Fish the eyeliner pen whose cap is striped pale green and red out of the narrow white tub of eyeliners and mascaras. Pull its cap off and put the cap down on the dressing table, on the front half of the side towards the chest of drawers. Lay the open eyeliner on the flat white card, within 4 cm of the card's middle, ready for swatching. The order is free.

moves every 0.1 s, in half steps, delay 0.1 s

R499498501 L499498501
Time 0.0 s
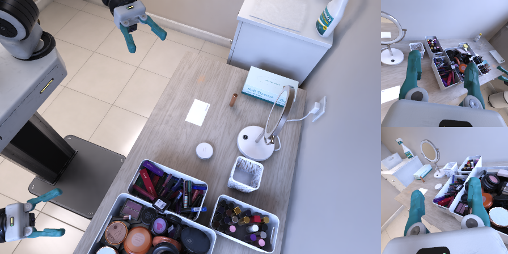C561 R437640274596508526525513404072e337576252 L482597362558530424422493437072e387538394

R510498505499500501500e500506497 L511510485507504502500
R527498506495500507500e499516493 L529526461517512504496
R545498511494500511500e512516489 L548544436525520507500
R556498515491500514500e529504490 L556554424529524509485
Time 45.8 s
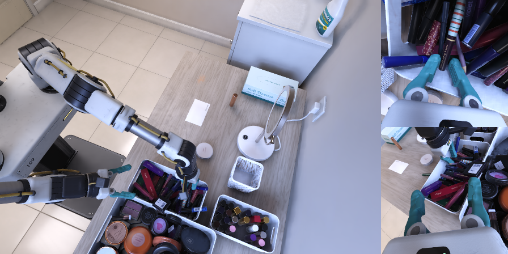C561 R468674300586545522525500403072e372593272 L514704304517596478409523533014e436631348

hold
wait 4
L499498501500500500486
hold
hold
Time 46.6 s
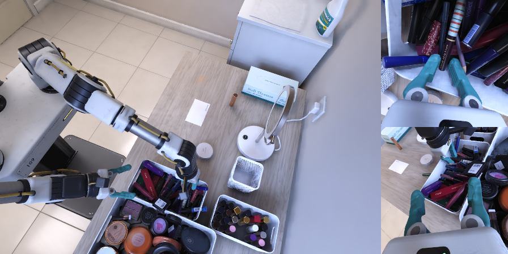C561 R468674300586545522525500403072e372593272 L514704304517596478409523533014e436631348

hold
hold
hold
hold
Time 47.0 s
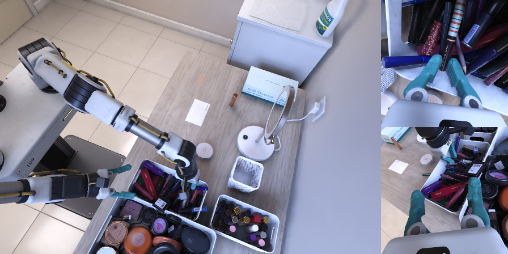C561 R468674301586545522525500403072e372593272 L514704304517596478409523533009e436631348

hold
hold
L501494501506502498500
L503490500512502495500
L504484499517504493500
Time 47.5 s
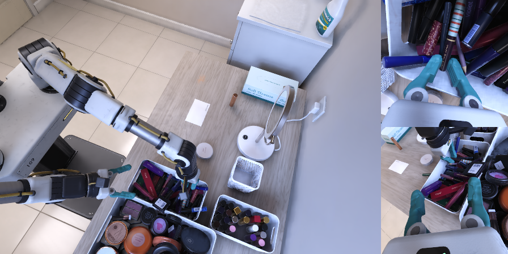C561 R468674301586545522525500403072e372593272 L514704304517596479409523534009e436632348

L503482500520504490500
L503478500525504486500
L501478501525502480500e476512473
L500474503525502477500e465508467
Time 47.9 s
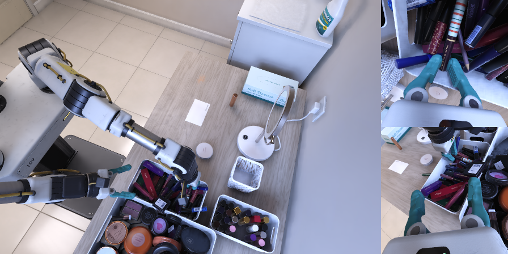C561 R468674301586546522525500403072e372593272 L515701304523597492411524539009e435634346

L500470503523500477500e461504468
L498466504517500480500e466500471
L500464506508498485500
L499458511498500494500
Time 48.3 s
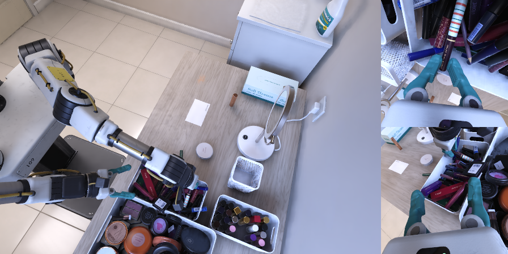C561 R468674300586545522525500403072e372593272 L515696304536593506415530544009e428634340

L499450520486500502500
L491444524477500507500
L486444526475500508500
L486462518483500507500
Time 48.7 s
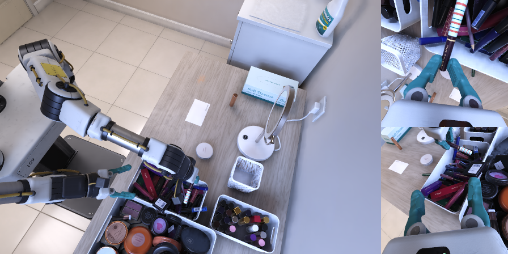C561 R468674300586545522525500403072e372593272 L515687306537593499416534541009e424626340

L494484508
hold
hold
hold
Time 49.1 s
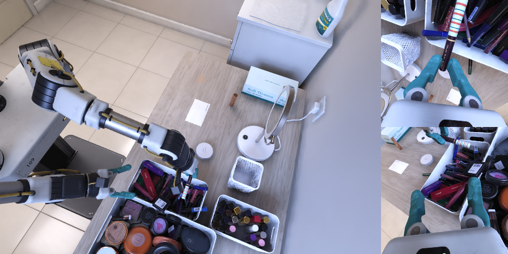C561 R468674300586546522525500403072e372593272 L514682308534594492414534539009e423620342

hold
R496494517489492499495e508486525 L486496518498500504500
R497490532477486499488e513472550 L475496533499500508500
R497486548469482498500e516466566 L465494547498498513500
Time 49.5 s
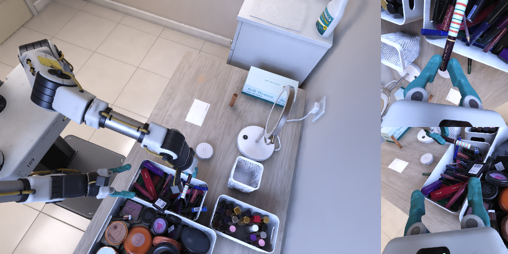C561 R468674302586546523528496404072e372592273 L512682310533594492414533539009e423619342

R495486552466480498482e513468569 L461494556498498515500
R494488551465480499500 L460494560496500517500
R494488548465480499494 L460496560496500517500
R497486548466480498500 L460496560497500518500
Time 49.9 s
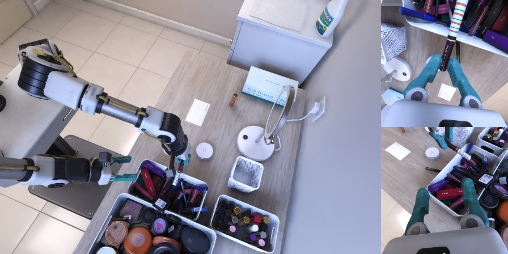C561 R467672311583551523540475412049e375585286 L505682320524597490411526538009e420611345

R497484548466478498493e495484558 L458494561496498520500
R497486551467478499500e494486559 L460492560496498520500
R497486551466480501494e492488555 L458492561496500517500
R497488551465480499500e493490549 L459492563496500517500
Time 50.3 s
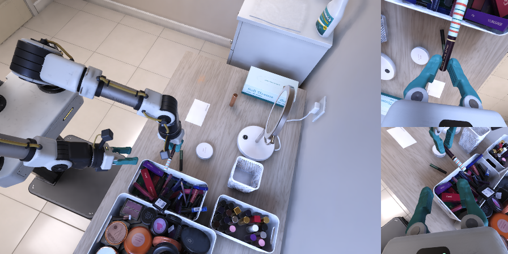C561 R467669321580555523551456426036e374582298 L498681331513598487408517536009e418603350

R497488548466480498500e493492549 L461494561496500517500
R499492541470482500500e496496549 L467494550498500515500
R501494534476484500500e497498545 L472494541498500513500
R501498531477486499500e499500544 L475494535498500513500
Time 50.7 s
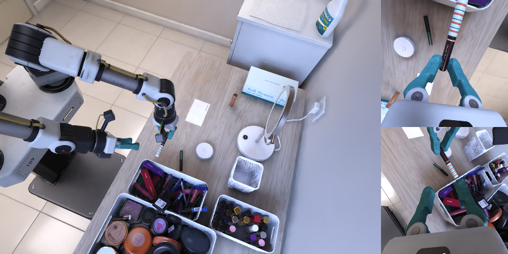C561 R467668329578560520559441445034e372581307 L491680342503599485407508536009e417598355

R504500531477486499503e503502546 L477496534499500511500
R506506534473484500503e507506550 L478496533498500510500
R511510533472484498503e512510553 L478496533498498510500
R515516526472484498497e518514551 L478494530
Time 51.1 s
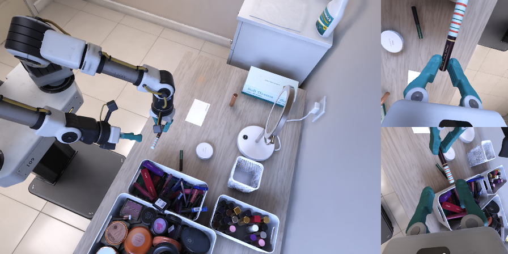C561 R468669335576562519564434461037e373581316 L487679349496598483407503536009e417596358

R515518516477488499500 L482496524500500506500
R508512506486492499500
R501502501
R499498499500500500505
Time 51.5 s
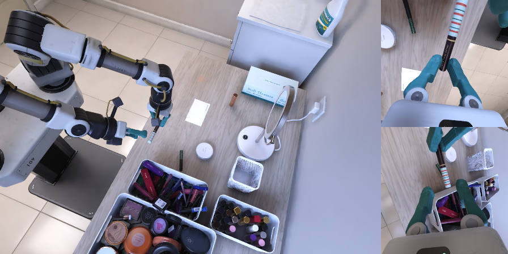C561 R471672338575564516566429475034e376583324 L484679353493598483407500536009e416594360

R497498500501500499514
hold
hold
hold
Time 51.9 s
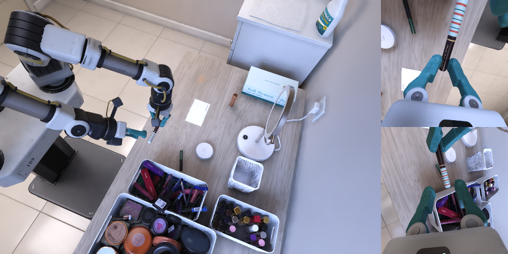C561 R471672338575564516566429475032e376583324 L484679353493598483407499536009e416594360

R497498500500500500503
R497498500500500500489
hold
hold
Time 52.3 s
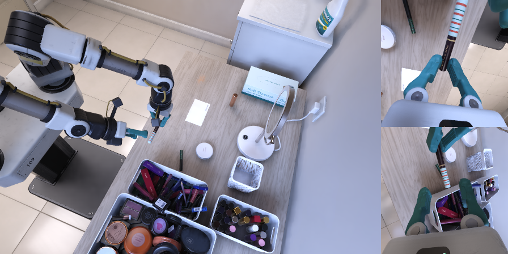C561 R471672338575564516566429475047e376583324 L484679353493598483407499536009e416594360

hold
L499498499
hold
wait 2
R518514503500500500495
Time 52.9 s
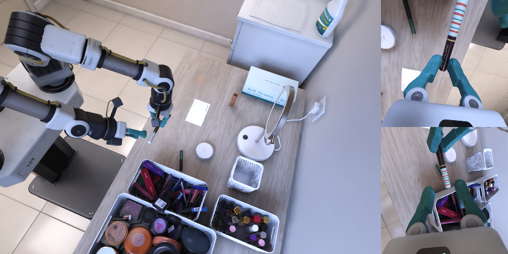C561 R471672338575564516566429475033e376583324 L484679352493598483407499536009e416594360

R534528505500500500490e542524532
R538532507e544528538
R531526508e533526535
R521516506e524520524
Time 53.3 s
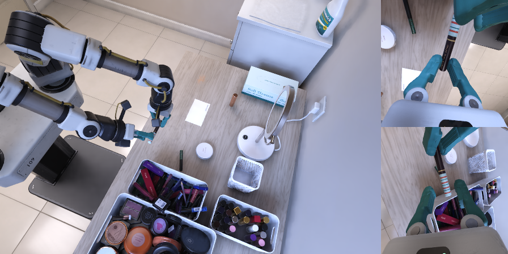C561 R477677339575564516566429475026e382586328 L485679352493598483407499536009e416594360

R513510502
R505502503
hold
R499498501
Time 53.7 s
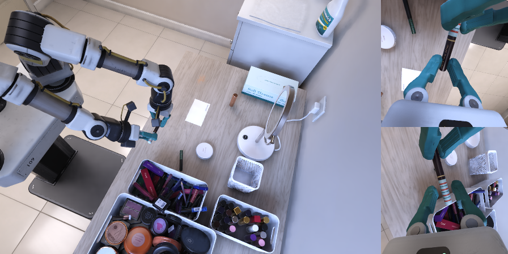C561 R480679340575564516566429475023e385589332 L484679352493598483407499536009e416594360

R497498500500500500477
hold
hold
hold
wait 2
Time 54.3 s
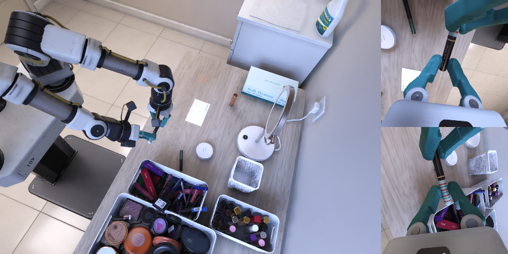C561 R479679340575564516566429475011e385589332 L484679352493598483407499536009e416594360

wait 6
R497498497
hold
hold
hold
L498498504
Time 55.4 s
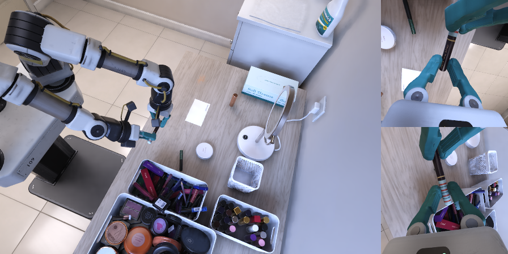C561 R479679340575564516566429475010e385589331 L484679352493598483407499536009e416594360

L499498508
L501498510
L501498510
L502498511
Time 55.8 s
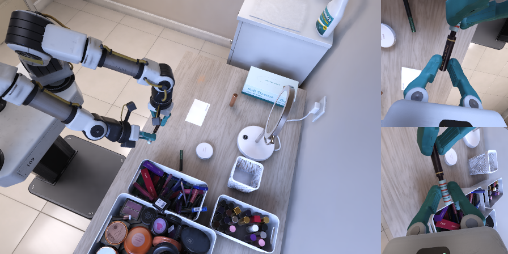C561 R479679340575564516566429475010e385589331 L485679354493598483407499536009e417594360

L505498514
L508498525
L511500533
L513498539
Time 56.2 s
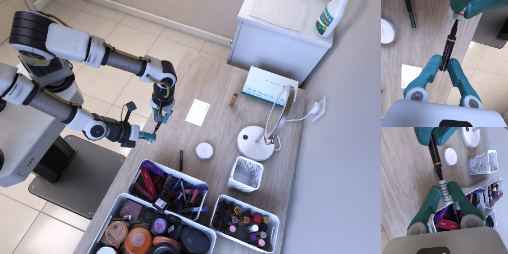C561 R479679340575564516566429475010e385589331 L486679357493598483407499536009e418595361

L512498535
L507496523
hold
hold
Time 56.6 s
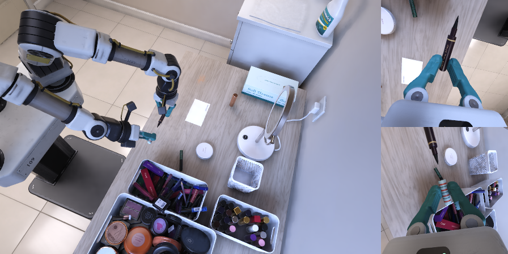C561 R480679340575564516566429475010e385589331 L489679363493598483407499536009e421595363

hold
R501510510505510506500 L515510514
R505522517515518514500e516514515 L534520529
R507534526520526520500e523520517 L551530546
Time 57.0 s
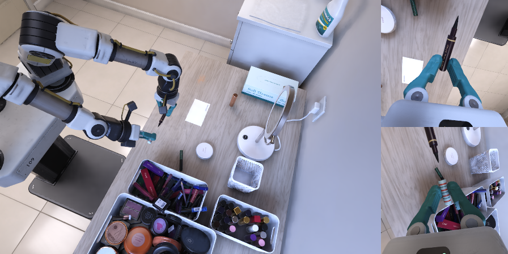C561 R480680341574565515566431471010e386590332 L490680365493598483407499536009e422596363

R508538530521528521500e526520509 L558534553
R507540532521528521500e533520498 L559538557
R505538530521528521500e536520484 L560538559
R505536530523528523500 L562536558
